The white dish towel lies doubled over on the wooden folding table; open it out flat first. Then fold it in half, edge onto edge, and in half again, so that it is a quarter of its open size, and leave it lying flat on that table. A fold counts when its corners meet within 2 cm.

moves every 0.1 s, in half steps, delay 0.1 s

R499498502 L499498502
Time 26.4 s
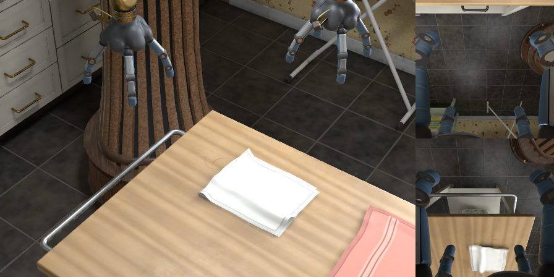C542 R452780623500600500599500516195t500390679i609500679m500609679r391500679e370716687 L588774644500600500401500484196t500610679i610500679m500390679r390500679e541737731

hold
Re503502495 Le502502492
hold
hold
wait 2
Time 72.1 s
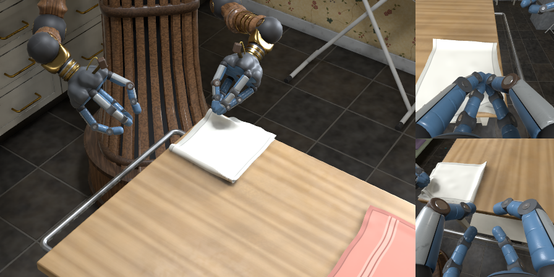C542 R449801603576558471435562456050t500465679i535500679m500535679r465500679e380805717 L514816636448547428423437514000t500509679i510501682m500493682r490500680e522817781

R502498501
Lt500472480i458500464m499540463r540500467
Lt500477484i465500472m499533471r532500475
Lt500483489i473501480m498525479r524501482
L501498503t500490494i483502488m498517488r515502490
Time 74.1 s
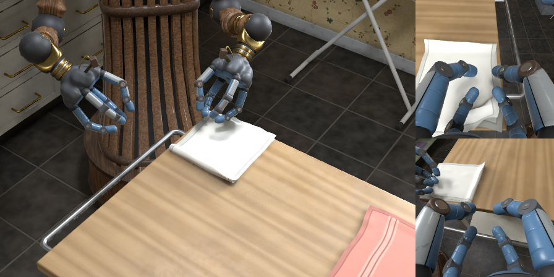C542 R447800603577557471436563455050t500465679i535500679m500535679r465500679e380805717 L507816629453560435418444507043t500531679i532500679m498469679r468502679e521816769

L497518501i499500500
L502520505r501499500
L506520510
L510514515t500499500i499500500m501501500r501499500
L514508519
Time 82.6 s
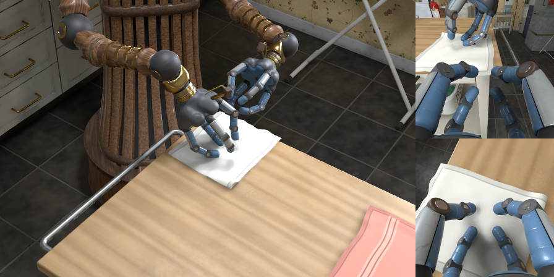C542 R517824604557581484426542447050t500465679i535500679m500535679r466500679e407790690 L529829659443520420434431530040t500530679i530500679m500470679r470500679e519814806

R492508493r492507503
hold
R496508500r492506503
hold
Rm498510504
L498500499
Rr493505502 L504504484500502500500
Rm498509503 L509510466
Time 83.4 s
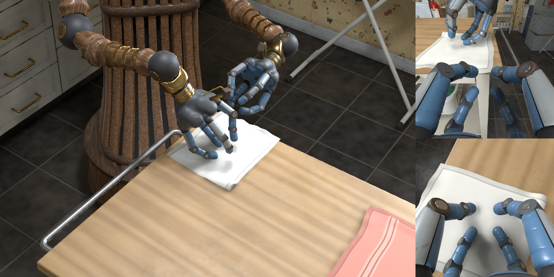C542 R516823603557581484426542447051t500465679i535500679m500536679r465501679e406789689 L529829659443520420434431530040t500530679i530500679m500470679r470500679e519814806

L508510461
Rr493504502 L503508465503500499500
L495504472
L488500477
L486498481
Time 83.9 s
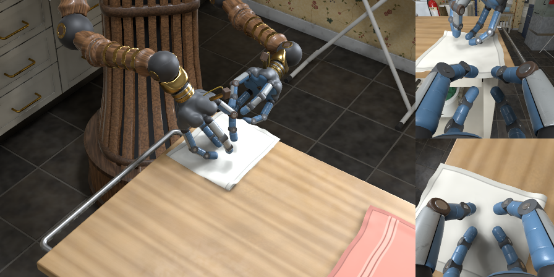C542 R516823603557581484426542447051t500465679i535500679m500535679r465501679e406789689 L530832649442521421434431530040t500530679i530500679m500470679r470500679e521816796

Rm498509502r494504502 L486498481
Rr494503502 L491498488
Rm498508502
hold
hold
Lt500495500i494500500m500504500r504500500
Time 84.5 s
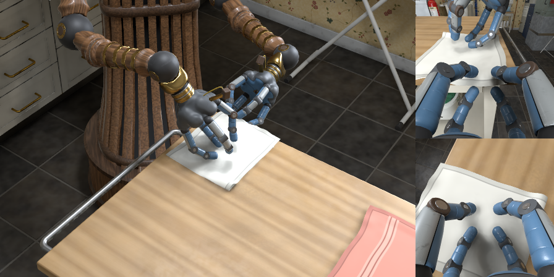C542 R516824603557581484426542447051t500465679i535500679m500535679r465500679e406789689 L527832645442521421434431530040t500530679i530500679m500470679r470500679e521816794

hold
Lt500495500i494500500m500505500r505500500
Lt500495500i494500499m500505500r505500500
Rm498507503r494503503 Lt500495500i494500499m500505500r505500500
Lt500495500i494500500m500505500r505500500
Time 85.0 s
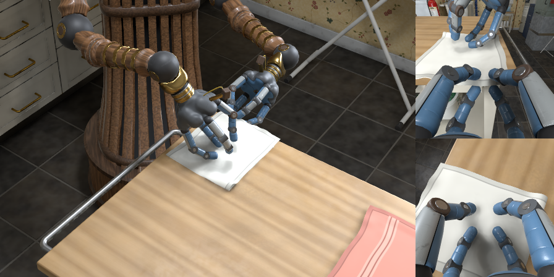C542 R516824603557581484426542447051t500465679i535500679m500535679r465500679e406789689 L527832645442521421434431530027t500522679i522500679m500476679r476500679e521816794

L500496500t500495500i495500500m500505500r505500500
Lt500495500i495500500m500505500r505500500
Rr494503502 Lt500495500i494500500m500505500r505500500
Lt500495500i495500500m500506500r506500500
Lt500495500i494500500m500506500r506500500
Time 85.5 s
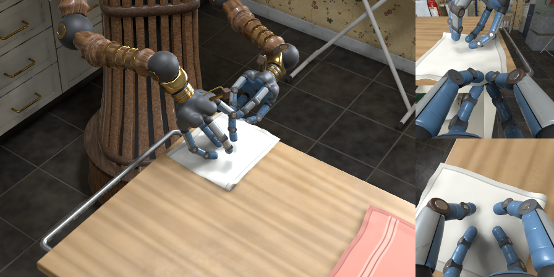C542 R516824603557581484426542447050t500465679i535500679m500535679r465500679e406789689 L527831645442521421434431530012t500514679i515500679m500483679r483500679e521816794

Lt500495499i493499499m500506499r506500499
Lt500494500i492499499m500507499r507500499
Lt500495499i496499498m501508498r508500498
L497500501498500499500t500499499m501509499r509501498
L497500501t500499498m501511500r511501500
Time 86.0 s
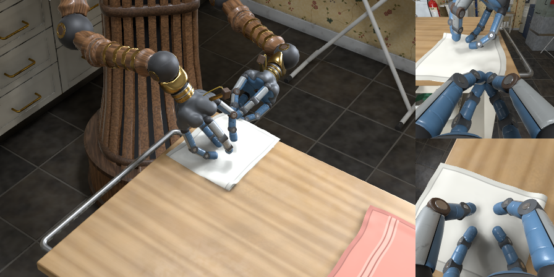C542 R516824603557581484426542447050t500465679i535500679m500535679r465500679e406789689 L528831645442521421434431530005t500512681i513502681m499487681r487499681e521816794

Rm497507502 Lt500489495i485498493m501514493r513501493
Lt500476486i468498479m501529477r529501477
Lt500468477i453498462m500544459r543500459
Lt500466475i451499458m501548456r546500457
R497502501r494503502 L497500501502500501500
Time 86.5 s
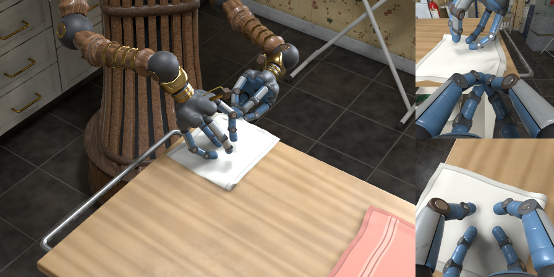C542 R516824603557581484426542447050t500465679i535500679m500535679r465500679e406789689 L527831645442520421434431530000t500507678i510500680m499489681r491499680e521816794

R497488501 L495494497i453500459r545501459
R495476502 L493488492
R490466501m500503500r498500500 L488482489
R474466502499502497500m502496499r504498499 L484476484500500500500
R444470501500504491500m502494498r505497498 L479474479501500498500
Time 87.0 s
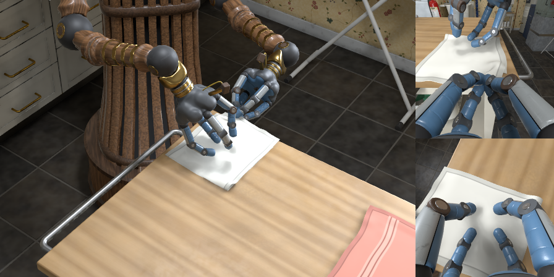C542 R515818603557581483426542447056t500465679i535500679m498541681r460502681e406789688 L528829645443522421434430528000t500507678i510499680m498488681r490498680e521816794

R418476500499504486500 L477474476503500495500
R403478497499504486500m501497499e448532540 L470476472505502496500
R402480496499504486500e451528539 L479482477506502497500t500469477i454501461m501547459r544502461
R408478501499504486500e459526541 L491482488505500496500t500474482i460501470m501541468r538502470
R413478504498504487500e466524541 L495482493505498496500t500480487i467501478m501533476r531502478
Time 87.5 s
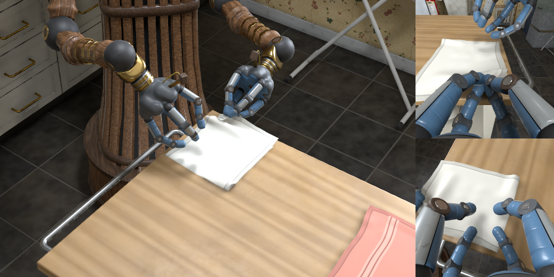C542 R491812602566572479429550450051t500465679i535500679m500535679r465500679e394796698 L522824639443528422432432526000t500507679i511499680m499488681r490498680e521817789

R413478504498504487500e470520538 L493482492505498496500t500484490i474501483m501527482r524502483
R409478502499506486500e471518536 L491482488506500494500
R402478499499506486500 L485482485507502495500i473501483
R402480499501504487500 L485482485506500497500
R407480499501504487500 L487482486506500497500
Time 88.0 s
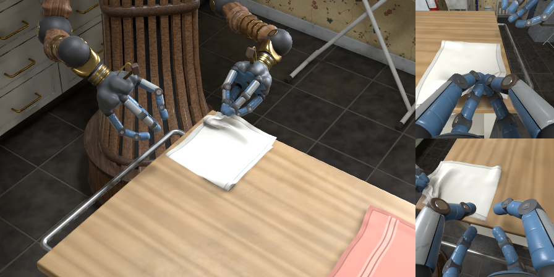C542 R466805603573563474434558453051t500465679i535500679m500535679r465500679e386803711 L520819635445534424429433521000t500507679i511499680m498487681r489498680e522817785

R409478500499506486500 L489482487506500494500
R408478501499504486500 L491482488506500494500
R424480501499504490500 L492486489506500497500
R461490501498502495500 L497492494
R490496501
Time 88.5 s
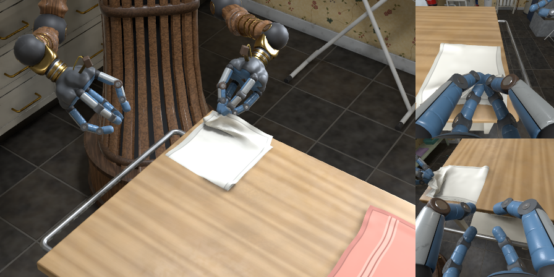C542 R443800603579553469439565455051t500465679i535500679m500535679r465500679e381806718 L517815632447541426426435518000t500507679i511499680m498487681r489498680e522817779

R502498501
hold
hold
hold
hold
hold
L501498503
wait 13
R489496499500502500500 L480480475502500497500
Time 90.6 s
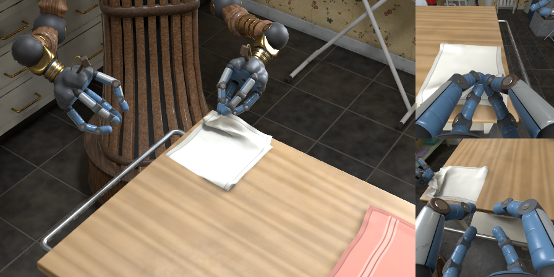C542 R443800602579553470439565454051t500465679i535500679m500535679r465500679e381806718 L517815632447541426426435518000t500507679i511499680m499487681r490498680e522817778

R481496494498506499500 L460460448506500494500
R477496492498506499500 L453452440508500493500t500481488i469501479m501532478r529502480
R479496493498506499500 L455452441508500493500t500482489i471501481m501530480r527502482
R478494495497506501500 L454452443508500493500t500479487i467501477m501534476r531502478
R478494495497506501500 L456452443507500495500t500482489i471501481m501530480r527502482
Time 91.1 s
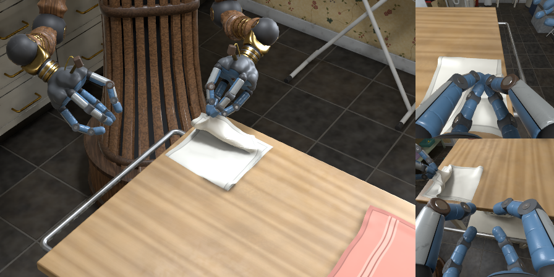C542 R438799600578552466438565457051t500465679i535500679m500535679r465500679e380806719 L508807619448547429423438514000t500507679i511499680m499488681r490498680e522815762

R478494495497506498500 L457454442507500495500t500479487i467501477m501534476r531502478
R481494494497506498500e489498503 L457454442508500493500t500476483i462501472m501538471r535502473
R481496494497506501500 L459456443508500493500t500479486i467501476m501534475r531502477
R481496494497506501500 L456458443508500493500t500477483i463501472m501538471r535502473
R483496493498506499500 L458466444508498493500t500474481i459501468m501542467r539502469
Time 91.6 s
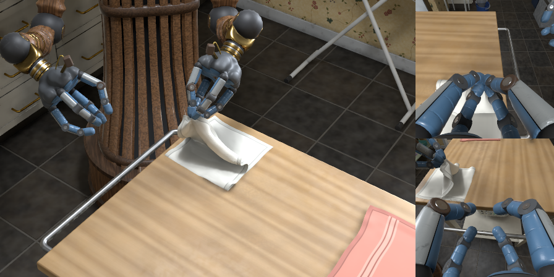C542 R432798598576551460435564458051t500465679i535500679m500535679r465500679e378806721 L495795602451556433420441510000t500507679i511499680m499488681r490498680e519808739

R485494494498506499500 L458476447507500495500t500471478i455501463m501546462r543502464e476464432
R487496495497506501500 L460490448505500496500t500468475i452501458m501549457r546502459
R490496494 L462500449503500495500
R491496495499504502500 L465512451502498497500
R494496494 L464524453503498499500
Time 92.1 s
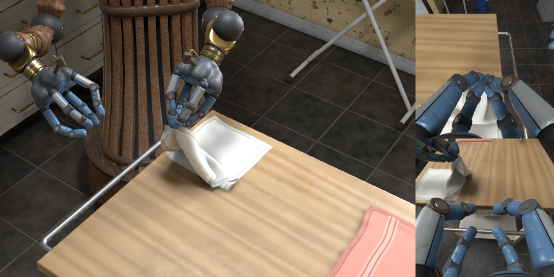C542 R428797595574550455433563461051t500465679i535500679m500535679r465500679e378806721 L483791587454563437417445506000t500506678i510499680m499488681r490498680e514799721

R496496495498502499500 L463532455504500497500
R494496494497502501500 L466536454
R494498494499504502500 L466538454501500498500
R496498495 L466538454501498498500
R497498496497502501500 L465538456502498497500
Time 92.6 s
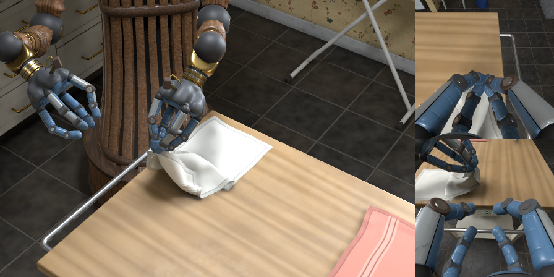C542 R425797593572550453432562462051t500465679i535500679m500535679r465500679e378806721 L473800573455566439416446504000t500506678i510499680m499488681r490498680e510792712

R497498496497502501500 L465538456
R496498495500504500500 L466536454501500498500
R497498494499504502500 L468538455502500497500
R497498496 L469536457
R498496499 L471534461501498498500
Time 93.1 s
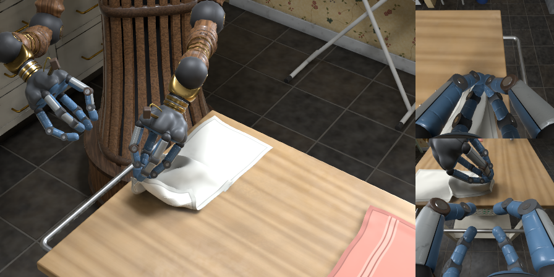C542 R424797591571551450430562463051t500465679i535500679m500535679r465500679e378806720 L462811559457569441414449503000t500506678i511499680m499488681r490498680e505782702

R498496499498502499500 L478528470
R500498500 L484524480
R502498501500500500500 L486524483
L487522482
L487522482
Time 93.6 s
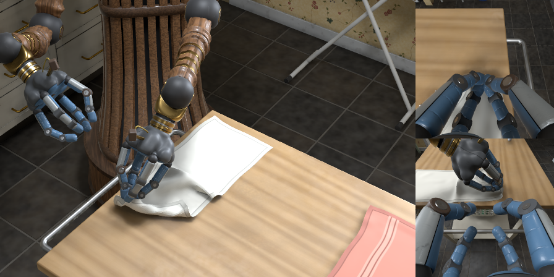C542 R423797590570550449430561464051t500465679i535500679m500535679r465500679e377806720 L455819550458570442414449502000t500506678i511499680m499488681r490498680e501773695

R499498502 L488520484
L492512493
hold
Lt500470478i455501462m501546461r543502463
Lt500476483i461501471m501540470r536502472
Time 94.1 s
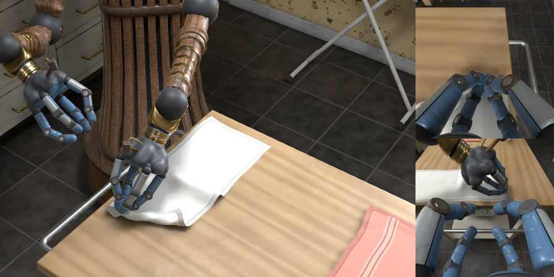C542 R423797590570550449430561464051t500465679i535500679m500535679r465500679e377806720 L452824546458569442414449502000t500506678i511499680m499488681r490498680e500767690

Lt500481488i469501479m501532478r529502480
Lt500485490i474501483m501527482r524502484
L503496502
Lt500484490i473501483
hold
hold
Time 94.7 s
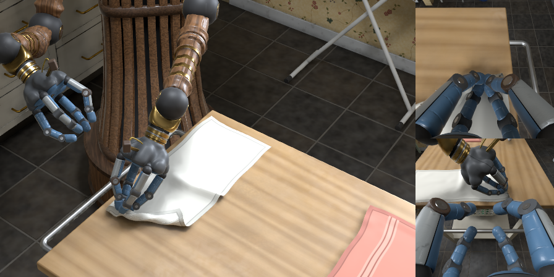C542 R423797590570550449430561464051t500465679i535500679m500535679r465500679e377806720 L453824546458569442414449502000t500507679i511499681m499488681r490498680e500767690

Lt500488492i478501485m501523484r520502486
L503498504t500506499i498501494m501503493r501502495
Lt500525500i521501498m501477500r476502500
Lt500530501i527500499m502471501r471501501
Li527499501m501473501r474500501
Lt500511500i515500501m500487499
Lt500504500i506500501m500490500r490500501
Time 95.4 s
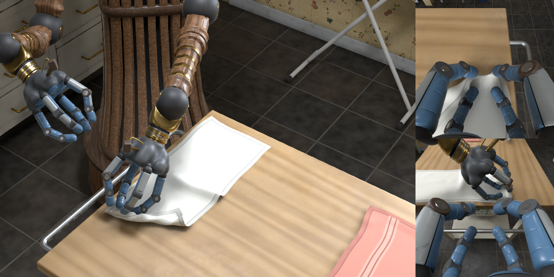C542 R423797590570550449430561464051t500465679i535500679m500535679r465500679e377806720 L453823546458569441414449502049t500536679i534500678m500467679r468500678e500767690

Lm501492501r491500502
Lm501491502r491500502
L504504505r491500503
Lm501491503r490500503
L504506505m502490503r490499503
L502504501m502490504r489499504
L497500496m502489504
L495498493m502489504r488499504
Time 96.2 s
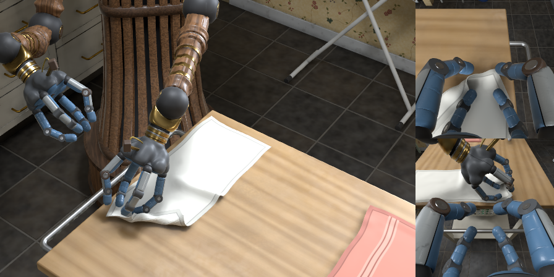C542 R423797590570550449430561464051t500465679i535500679m500535679r465500679e377806720 L453823545458569441414449502057t500540679i540500679m499463677r463500677e500766690

R502498501 L493496492m503490503
L492494493r489501503
L492492493m504492502r490502503
L492490493m502496501r493502502
L492486493m500501500r496501501
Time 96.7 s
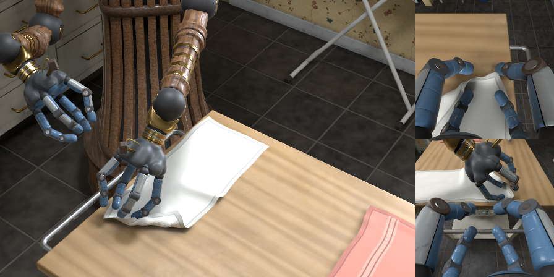C542 R423797589570550449430561464051t500465679i535500679m500535679r465500679e377806720 L451821542458570442414449502066t500540679i540500679m501454681r455499680e499759686

L493476496m498507499r500501500
L498464499m498507498r505500499
L499456502m499506498r507500498
L501454503r507499498
L503452504
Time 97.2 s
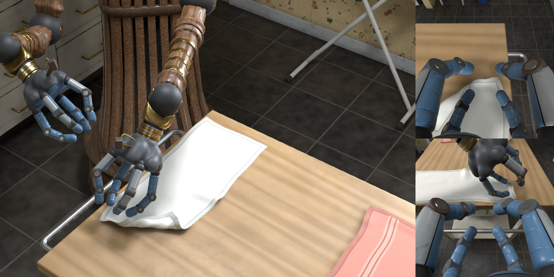C542 R423797590570550449430561464051t500465679i535500679m500535679r465500679e377806720 L449815540458569441414449502061t500540679i540500679m500459679r456501680e498755684

L507454508
L520458522502500497500
L539462540505498491500
L557464554507498488500
L564466563509498484500
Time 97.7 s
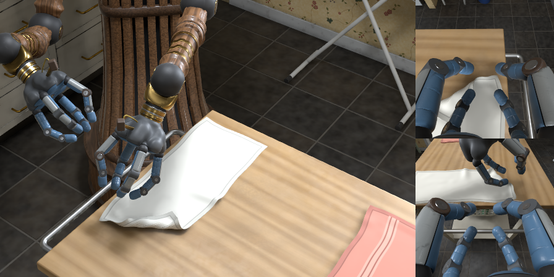C542 R423797589570550450430562464051t500465679i535500679m500535679r465500679e377806720 L453803544461572442412452500060t500540679i540500679m500460679r460500679e499762688

L566466566509496484500e526536519
L568468567509496484500
L569468566511496483500
L567468565511498483500
L568468567510498483500
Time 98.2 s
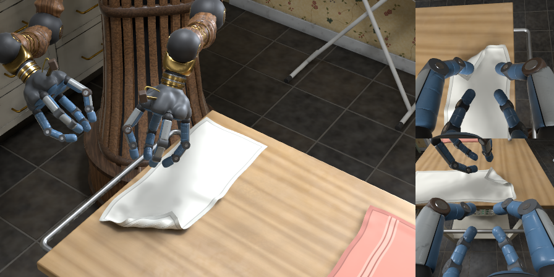C542 R423797590570550450430561464051t500465679i535500679m500535679r465500679e377806720 L472794562474580446406466494060t500540679i540500679m500460679r460500679e506776696

L567472569511496483500
L566476571511496483500
L563484576509496484500
L559492579508498486500
L558496580508498486500
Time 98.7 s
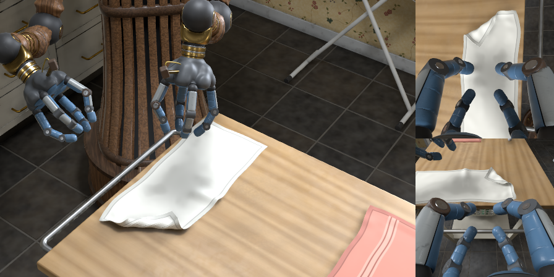C542 R423797590570550450430562464051t500465679i535500679m500535679r465500679e377806720 L490788581488587452402481489060t500540679i540500679m500460679r460500679e511783702

L557498582508496486500
L557500582508496486500
L552500572507498488500
L534500551507498492500e517514514
L523500533506498494500
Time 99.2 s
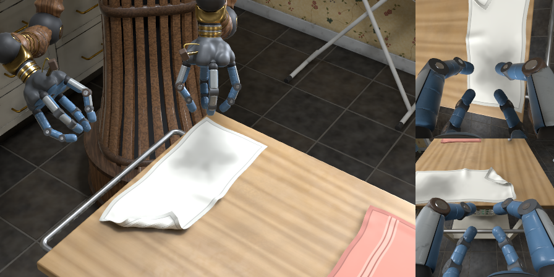C542 R423797590570550450430561464051t500465679i535500679m500535679r465500679e377806720 L506787603500589455401493486060t500540679i540500679m500460679r460500679e516793712

L520502525504498493500
L519500527
L519496527502500497500e479506509
L518498526503500495500e454504509
L507502516e466500504
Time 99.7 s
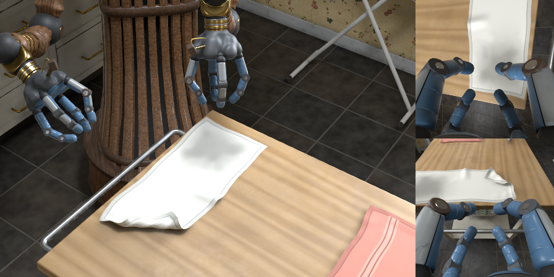C542 R423797589570550450430561464051t500465679i535500679m500535679r465500679e377806720 L512787610505590457401498485060t500540679i540500679m500460679r460500679e516795716

L503500506e488498498
hold
hold
R525500489501504503500 L499510490501498507500t500504500i503500500m500497500r497500500
R545502477503510504500 L496520477500496512500t500509500i509500500m500491500r491500500
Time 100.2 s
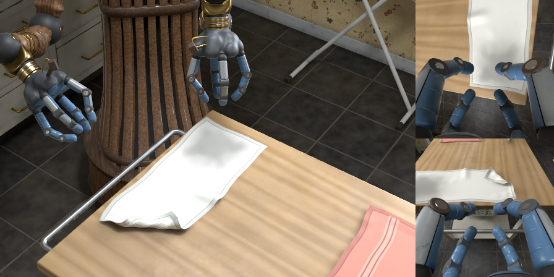C542 R423797589570550450430561464051t500465679i535500679m500535679r465500679e377806720 L513787612506591458401500485060t500540679i540500679m500460679r460500679e512796717

R554502473503512504500 L498524474499494513500t500514500i514500500m500486500r486500500
R554502473501510503500 L497524476499496513500t500516500i517500500m500483500r483500500
R552502472501510503500 L495522476498496515500t500517500i518500500m500482500r482500500
R550502471503512504500 L496522475498496515500t500517500i518500500m500481500r482500500
R552500472503512504500 L497522476499496513500t500515500i516500500m500484500r484500500
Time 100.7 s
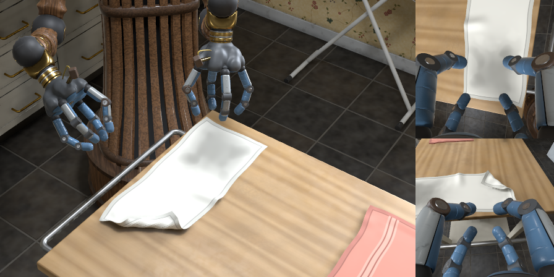C542 R436799581564553445426560472051t500465679i535500679m500535679r465500679e381804715 L511794605497591459403488480098t500559679i559500679m500442679r441500679e511795715

R554502473501512503500 L497522476499496513500
R552502472500512504500 L495522476497496514500
R552502472502512505500e513484468 L495522476497496514500
R554502473503512504500 L496522477499496513500
R552504472501512503500 L497524480499496513500
